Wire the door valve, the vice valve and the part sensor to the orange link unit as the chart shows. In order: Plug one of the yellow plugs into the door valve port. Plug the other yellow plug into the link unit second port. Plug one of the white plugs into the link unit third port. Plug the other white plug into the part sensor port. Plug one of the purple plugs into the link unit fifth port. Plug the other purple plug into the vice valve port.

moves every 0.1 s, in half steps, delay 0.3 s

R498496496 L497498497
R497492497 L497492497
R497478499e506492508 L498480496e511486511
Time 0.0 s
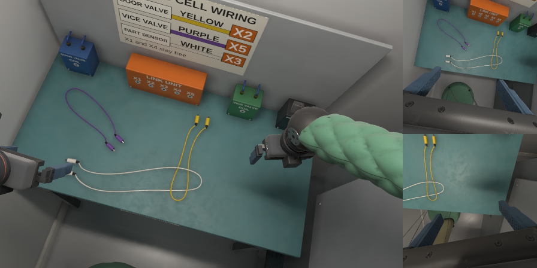C569 R568699309500600500600500507110e594550228 L436668296522590537595489470110e391508223

R497462497e506474510 L498464496e512468512
R498448496e507464506 L497450497e511458506
R498448496e507468501 L497448497e512460497
R497448499e508468503 L497450497e511462500
R497454497e508470508 L497456497e513464510
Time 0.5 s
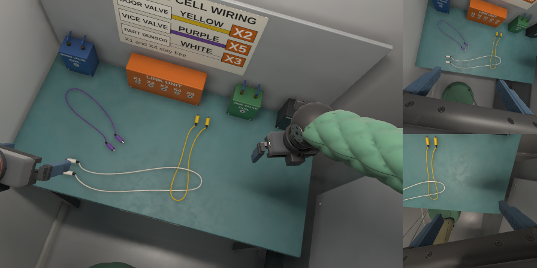C569 R568694309500600500600500507110e594546228 L437663296522590537595489470110e391504223

R498458496e508472510 L497460497e512464514
R499464498e508472514 L497464499e512466519
R497474499e507478521 L499476498e512472528
Le512488523
hold
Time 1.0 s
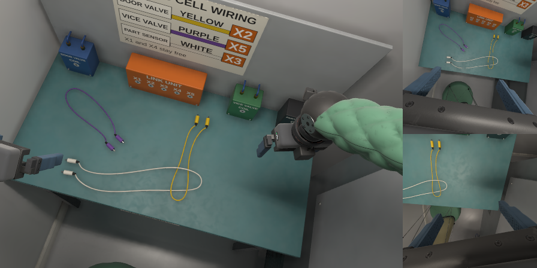C569 R568682309500600500600500507110e594534227 L436651296522590537595489470110e391492221

R498498496
hold
hold
L497496497 B500500502
B500500512
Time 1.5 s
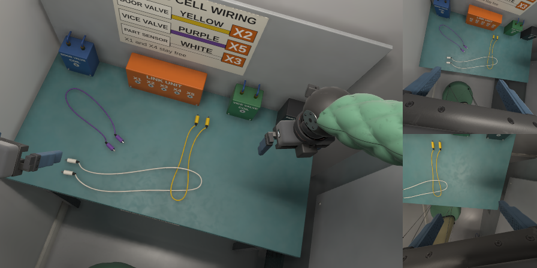C569 R568680309500600500600500507110e594530228 L437649296522590537595489470110e391488223

B500500527
B500500542
B500500555
B500500563
B500500567
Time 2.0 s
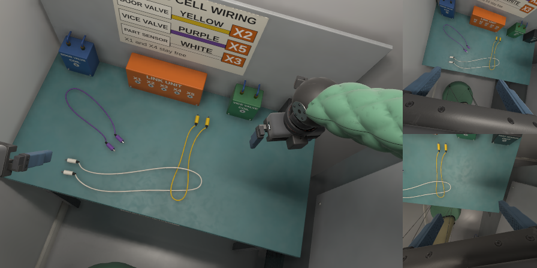C569 R561680316500600500599500512110e592530235 L430649296520590538596489476110e389488222

B500500570
B500500567
B500500560
B500500550
B500500537
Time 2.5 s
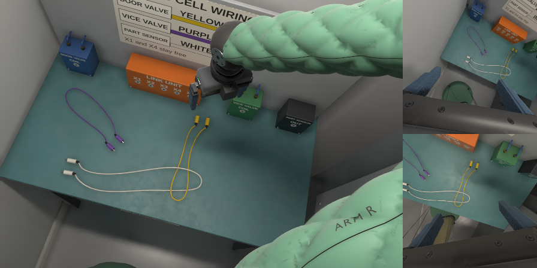C569 R519680344500600500592500538110e570530276 L398649290509590542599489502110e378488206

B500500522
hold
hold
hold
hold
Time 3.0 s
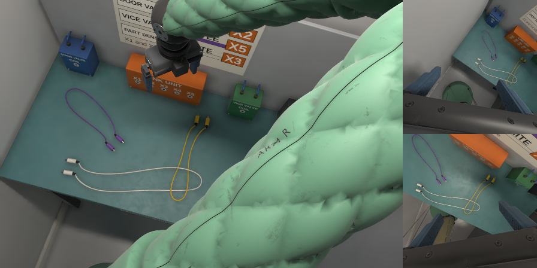C569 R499680352500600500587500549110e558530291 L386649285504590543598489514110e376488200

hold
hold
R501506497503502501460
R510518498505502502460
R519534499509504505460
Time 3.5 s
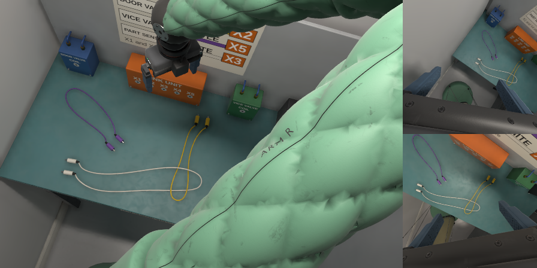C569 R499680352500600500587500549110e558530291 L386649285504590543598489514110e375488199

R528552499513508510460e509526522
R534570503517512515460e507534532
R537582506518516516500e501540545
R532580508515516515500e512552545
R525572509512516514500e551578524
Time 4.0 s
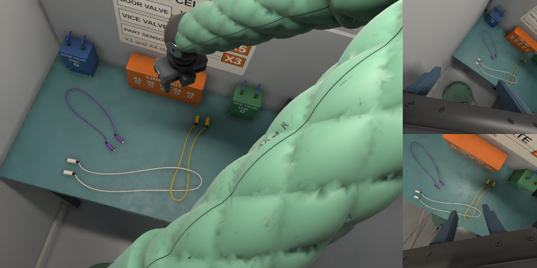C569 R505692354493599510590502543030e559534294 L386649285504590543598489514110e376488200

R521566509510518513500e577596509
R519564509507522512500
R520568511508526508500
R518574512509530505500
R517578510509532501500
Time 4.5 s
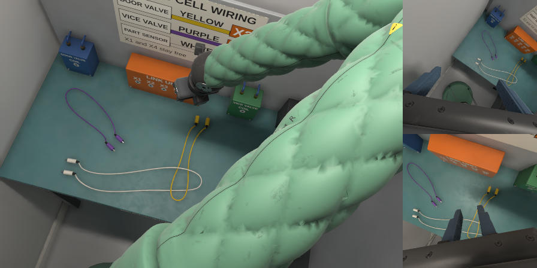C569 R512713357482596521595511528030e572553298 L386649285504590543598489514110e376488199

R518582508510534494500
R521586504514534488500
R524584501516532487500
R524574496516528487500
R524562494514522488500
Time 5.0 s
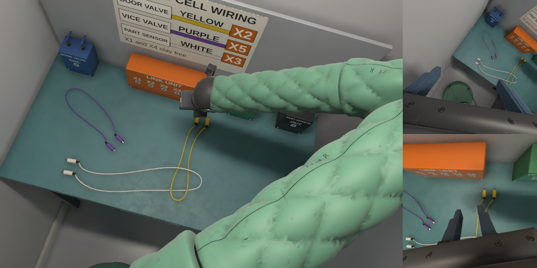C569 R518736360492594534600509499030e593591294 L386649285504590543598489514110e375488200

R518544492511516489500
R515524494508510492500
R508510494
hold
hold
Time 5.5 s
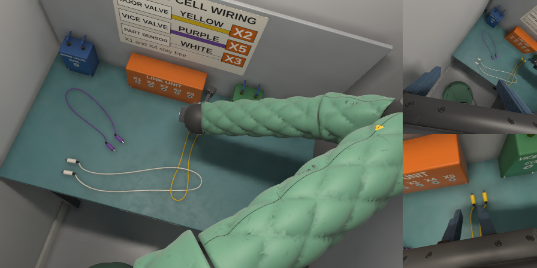C569 R523751360507590544598501482030e596609294 L386649285504590543598489514110e375488200

hold
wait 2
R498494496
hold
hold
R498496496
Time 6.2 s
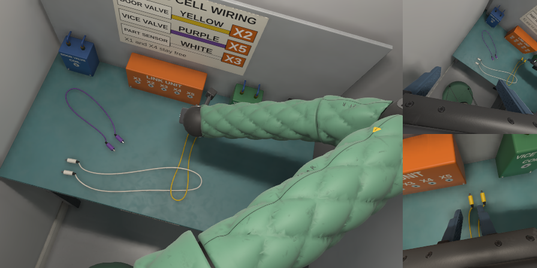C569 R524752360508589544598500481030e596611294 L386649285504590543598489514110e375488200

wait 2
R499504498
R501514502
R503532507
R503550512
R502562516502500499500
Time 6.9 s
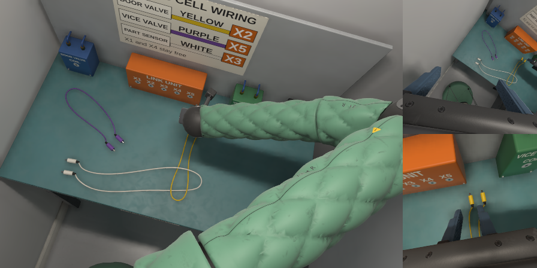C569 R524753360508589544598500481030e596612294 L386649285504590543598489514110e375488200

R503564518
R503560518
R502550516
R501536513
R501522508
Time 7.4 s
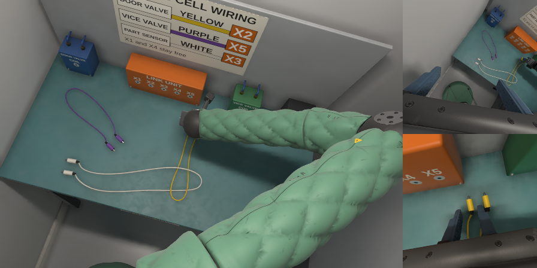C569 R525770365508589545598500481030e596631294 L386649285504590543598489514110e375488200

R501508502
hold
hold
R499498498500500500470
hold
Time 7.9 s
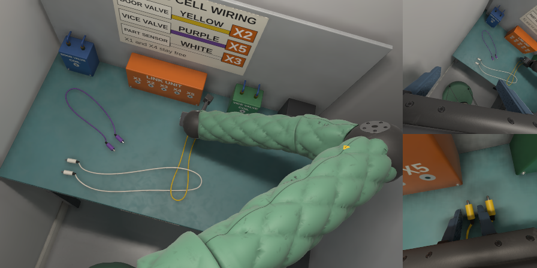C569 R525776368508589545598500481030e595638294 L386649285504590543598489514110e375488200

hold
hold
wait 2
R497486497
R494472496
R490452496
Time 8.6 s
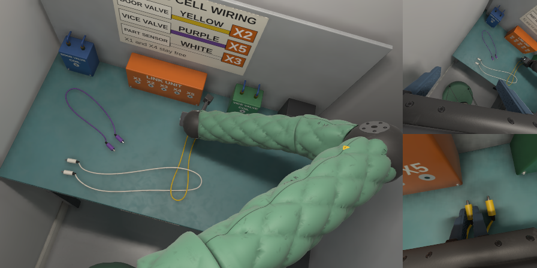C569 R525777368508589545598500481012e595638294 L386649285504590543598489514110e375488200

R483434496
R468418496
R454410498
R434424502
R414446506
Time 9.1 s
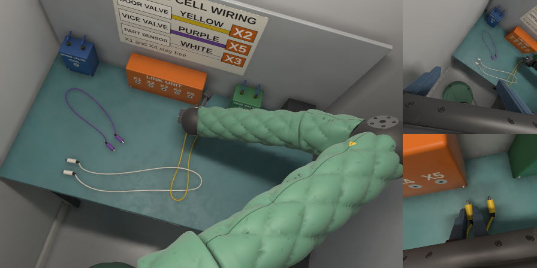C569 R522765368508589545598500481012e596628294 L386649285504590543598489514110e375488200

R397472508500502500500
R394490512
R390498511500502500500
R390498511
R389498509502502499500
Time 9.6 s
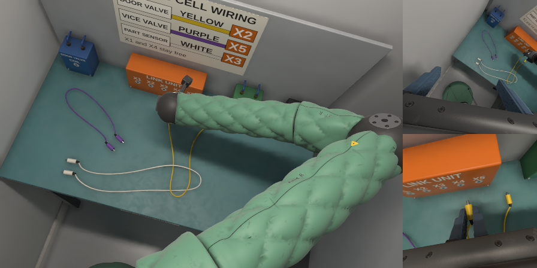C569 R501751369509589545598500481012e592642296 L386649285504590543598489514110e375488200

R387498510502502499500
R389498509502502499500
R390498511
R390500511500502500500
R389500509500502500500e405580533
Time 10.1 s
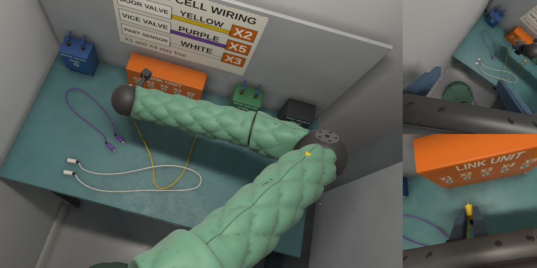C569 R471752373510589544598500479012e576675302 L386649285504590543598489514110e375488199

R394500510e404568534
R392498511503502501500e400564531
R391498509e396558531
R389496509500502500500e391552530
R390500511e388546527
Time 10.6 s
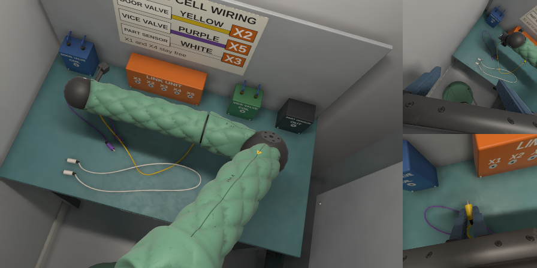C569 R444752377511589544597499478012e556692309 L386649285504590543598489514110e376488199

R397506519e393536525
R426524540e415524520
R459540558503502501500e437516515
R492540564
R509534559
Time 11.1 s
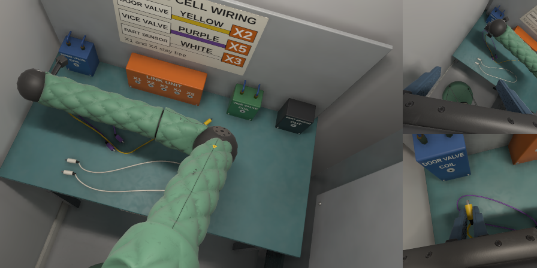C569 R415754381512589544597499476013e528705316 L386649285504590543598489514110e376488199

R512518540
R508504525
R505496511500500500500
hold
hold
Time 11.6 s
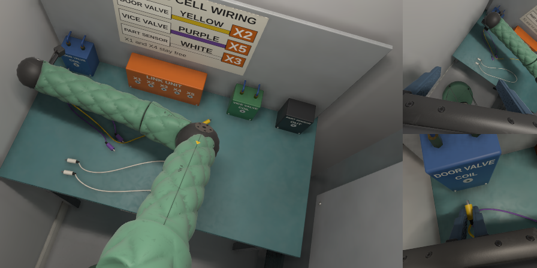C569 R411764397512589544597500475013e519707319 L386649285504590543598489514110e377488199

hold
R506496504
R511496511
R513494516
R515494520
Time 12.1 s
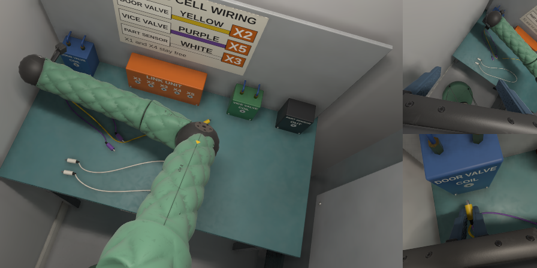C569 R412764398512589544597500475013e519707319 L386649285504590543598489514110e377488199

R512496519
R507496517
R504496514
R504496514
R504496514500500500500
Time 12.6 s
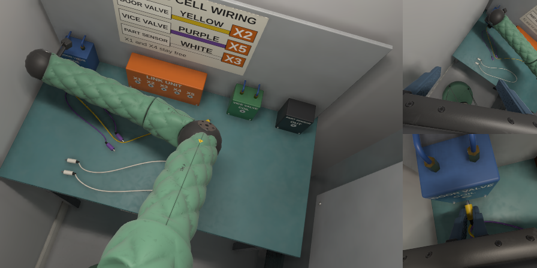C569 R415763403512589544597500475013e520706320 L386649285504590543598489514110e377488199

R504496516
hold
R503498512
hold
hold
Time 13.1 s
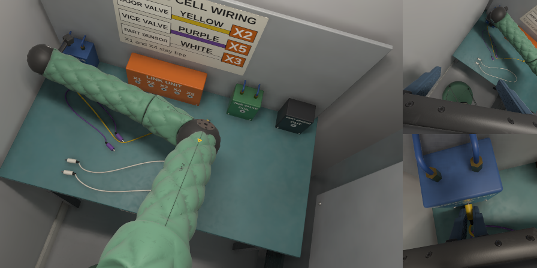C569 R416763406512590542597499475013e519705321 L386649284504590543598489514110e377488199

hold
R501498502
R500498496
hold
hold
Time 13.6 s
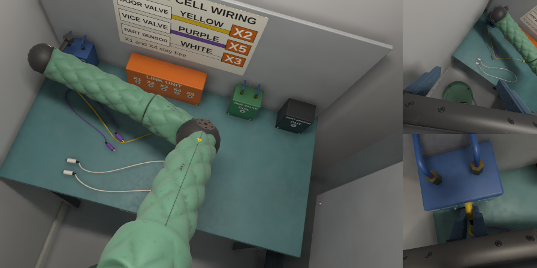C569 R416763407512590543597499475013e519705321 L386649285504590543598489514110e377488199

hold
R500496496500500500517
hold
hold
hold
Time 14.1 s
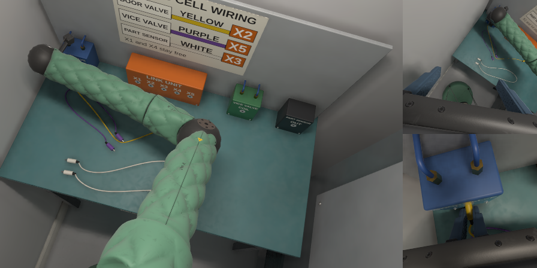C569 R416763407511589544597500475013e520705320 L386649285504590543598489514110e377488199

hold
R498488494e492494508
R496476491
R498458484
R504444474500502500500
R533444465500508500500
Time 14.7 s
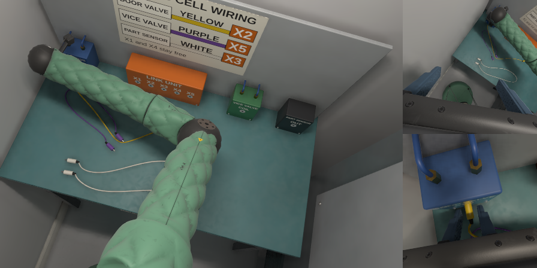C569 R416762406511589544597500475030e520704321 L386649285504590543598489514110e377488199

R565454458500514500500
R590474456500518500500e570482480
R598490459500520500500e572480476
R601498462499522498500e573482472
R601500462499522498500e572480470
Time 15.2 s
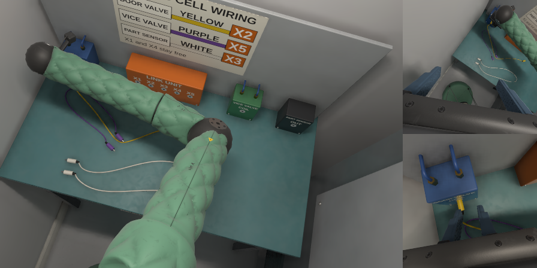C569 R425750398514589543595500468030e534700318 L386649285504590543598489514110e377488199

R603498461500522500500 L497498497
R600498460500520500500
R602498459500522500500
R600498460500522500500
R602498459499520498500e570450471
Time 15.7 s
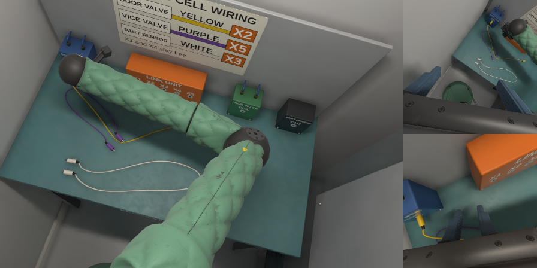C569 R450750389522589540588500452030e551695311 L386649285504590543598489514110e376488199

R605498461499520498500
R603498461500522500500
R599500461500522500500
R600498460499522498500
R602496459499520498500
